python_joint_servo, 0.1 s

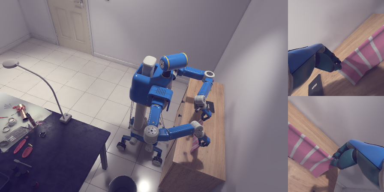R joints 3 90 1 126 69 -64 41, 484 -360 202, 0 0 -100, 100 2 0, 0, tips 16 38 124, 22 51 125, 5 49 124. L joints 90 24 -74 109 55 -97 101, 479 -106 202, 0 0 -100, -100 -2 0, 0, tips 15 -39 125, 23 -51 126, 4 -49 125. Torso joints 544. Base. Camera 151 -1134 1329, -15 68 -72, 93 34 12
right.servo_j([0.060, 1.578, 0.018, 2.205, 1.209, -1.115, 0.722])
right.gripper.move(0.000)
right.move_thumb(0.016, 0.038, 0.124)
right.move_index(0.022, 0.051, 0.125)
right.move_middle(0.005, 0.049, 0.124)
left.servo_j([1.567, 0.427, -1.284, 1.906, 0.967, -1.695, 1.770])
left.gripper.move(0.000)
left.move_thumb(0.015, -0.039, 0.125)
left.move_index(0.023, -0.051, 0.126)
left.move_middle(0.004, -0.049, 0.125)
torso.move(0.544)
base.move(0.000, 0.000, 0.000)

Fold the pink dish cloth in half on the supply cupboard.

right.servo_j([0.356, 1.448, -0.251, 2.057, 1.140, -1.163, 0.663])
right.move_thumb(0.018, 0.067, 0.111)
right.move_index(0.019, 0.032, 0.116)
right.move_middle(0.005, 0.042, 0.120)
left.servo_j([1.557, 0.435, -1.318, 1.764, 0.942, -1.580, 1.663])
left.move_thumb(0.019, -0.070, 0.111)
left.move_index(0.018, -0.029, 0.116)
left.move_middle(0.005, -0.041, 0.120)
torso.move(0.538)
